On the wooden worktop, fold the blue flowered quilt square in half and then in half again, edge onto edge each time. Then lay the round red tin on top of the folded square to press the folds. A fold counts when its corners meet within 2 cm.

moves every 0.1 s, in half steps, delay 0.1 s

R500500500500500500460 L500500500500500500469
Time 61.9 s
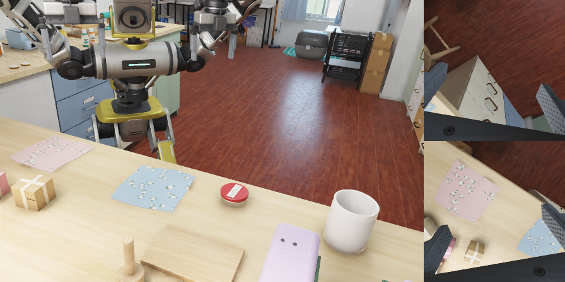C528 R419554456500600500592500539110e361519493 L504560498500600500592500539110e532522563

R513510486500506500460e510506485 L492506486502486506500e503508482
R534526464500516500460e529518463 L478514467504466515500e502514462
R550540447500522500482e542526449 L469522446506452521500
R552542446500522500500e547524454 L463524440506448523500
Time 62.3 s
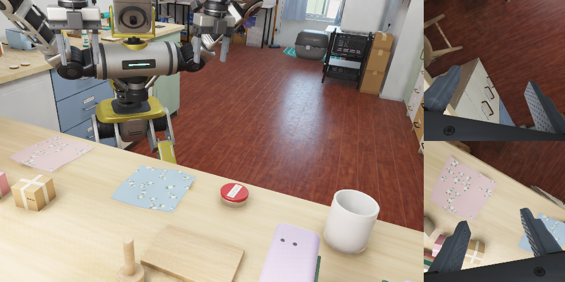C528 R427560448500600500596500528054e367523487 L499563490489599502579508561079e532524556

R548542449499520498500e551518465 L460524438506448523500e498520447
R548546449499518498500 L459528435504448524500e504530445
R548548449500518500500 L460532430504448524500e504534447
R547548452500518500500 L458532431504448524500e505536449
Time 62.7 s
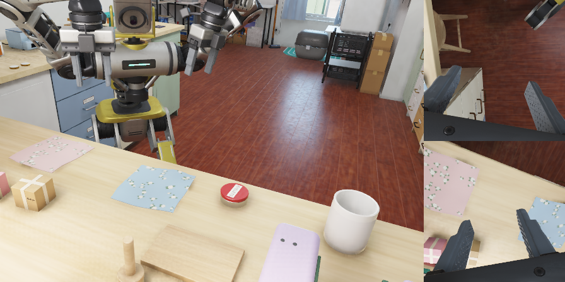C528 R436568439500600501599500516054e378527480 L491568478474596499552515584079e531529545

R547550452498518499500 L460534430504448524500e505540451
R547552452498516499500 L461536432504448524500e504542455
R545554452500516500500 L461538434506448523500
R544554455500518500500e554546471 L464538435506448523500e502534468
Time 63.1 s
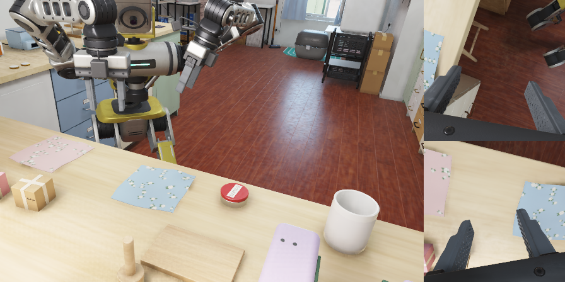C528 R446579429500600500600500503054e391533475 L483576464459591491514516598079e531537535

R542558455499518498500e550550472 L469538440504448524500e507534473
R540560458499518498500e550550478 L471538446504448524500e506528484
R537564463498520501500 L475538453504448524500e504518491
R534566466498522501500 L478538458504448524500e505512496
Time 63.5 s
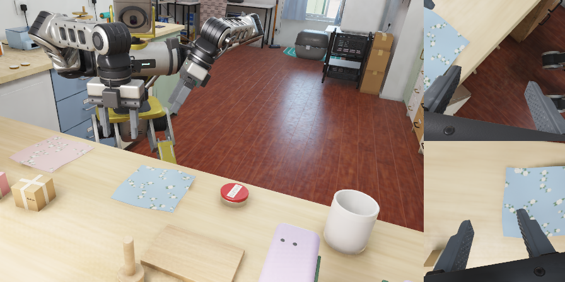C528 R454592420501600500599499489054e402544470 L476584452450584477474511596079e532543531

R527572472499522498500 L487538466506448523500e507506502
R521576478499524498500e520552484 L491536475506448523500
R513558486500518500500 L494526487503462518500
R507528494498508501500 L499512496500482508500
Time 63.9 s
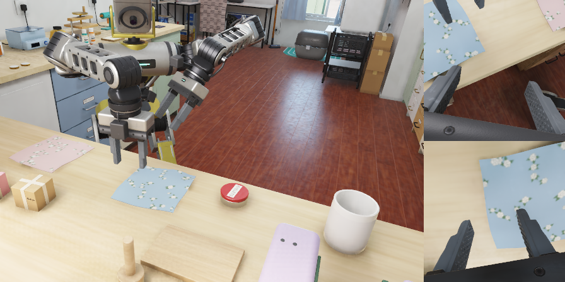C528 R459607415501600501596499474054e409555467 L474592446448577463442500581079e534544532

hold
hold
hold
R500502500
R498506501
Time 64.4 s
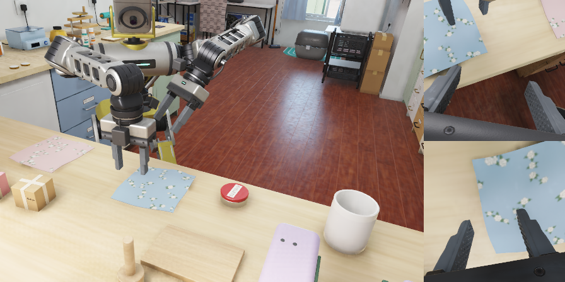C528 R459607415501600499596499473054e408555467 L474592446448576461440500580079e534544532

R498510501
R499512498
R499512498
R498512501
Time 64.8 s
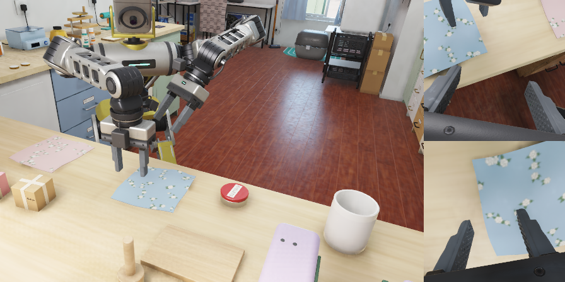C528 R459609414501600499596499473054e408556466 L474592446448576461440500580079e534544532

R498512501501502498500
R498512499
R500512500500500500500
R500512500
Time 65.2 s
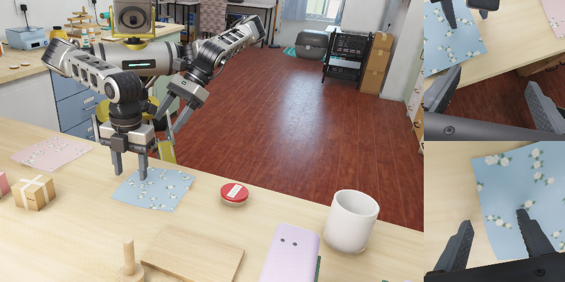C528 R458612415502600500596498472054e406557466 L474592446448577461440500580079e534544532

R500512500
R500512500
R500512500
R500512500
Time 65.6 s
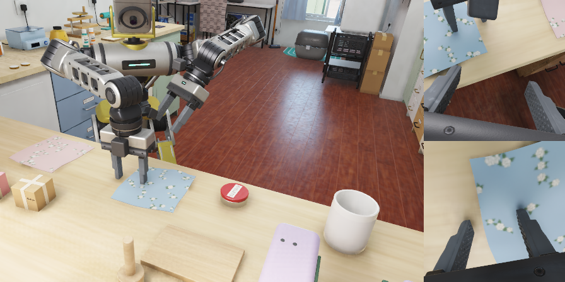C528 R458615415502600500596498472054e406557465 L474592446448577461440500580079e534544532

R500512500
R500500500500500500500
hold
hold
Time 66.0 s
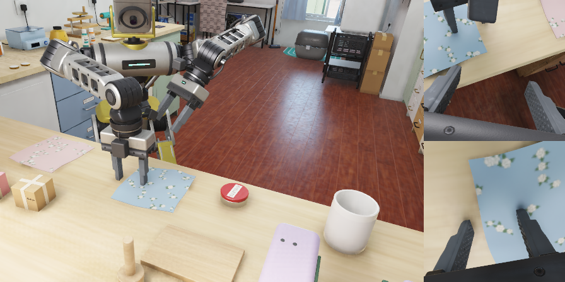C528 R458615415502600499596498472054e406557465 L474592446448577461440500580079e534544532

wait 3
R500502500
R500504500
R500506500500500500490
R504506499
R510506497502500501489
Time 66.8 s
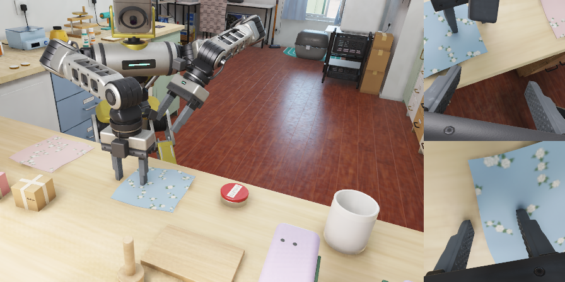C528 R458615415502600499596498472043e406557465 L474592446448576461440500580079e534544532

R513506496500500500500
R513506496500500500490
R513506496
R514506498499500498490
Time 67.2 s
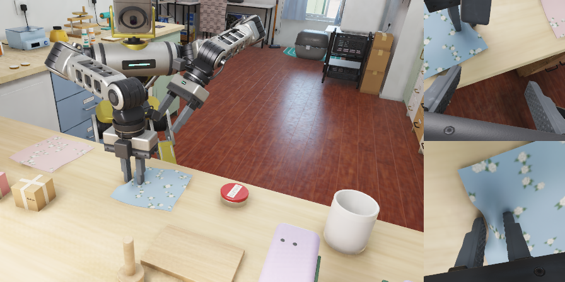C528 R461615414502600499596498472022e410560466 L474592446449577461440500580079e534544532

R514506498499500496490
R512506497499500496494
R513506496499500498494
R513506496499500498495
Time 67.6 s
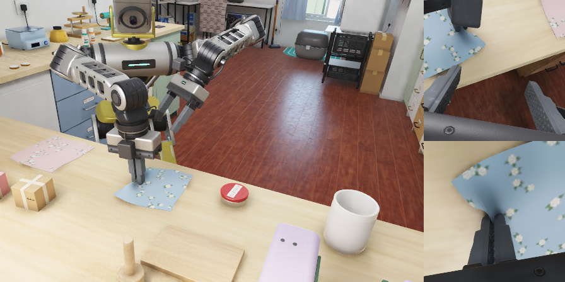C528 R463615413505600498596495472003e412561467 L474592446449577461440500580079e534544532

hold
hold
hold
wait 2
R485474504501496498500
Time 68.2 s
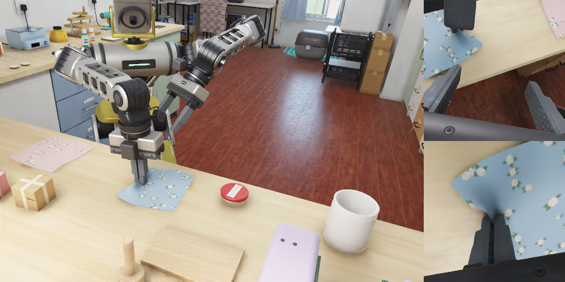C528 R465615413505600498596494472003e413562467 L474592446449577461440500580079e534544532

R467440509501490496500
R455416508499484496500
R451418511500476500500
R447418510502468506500
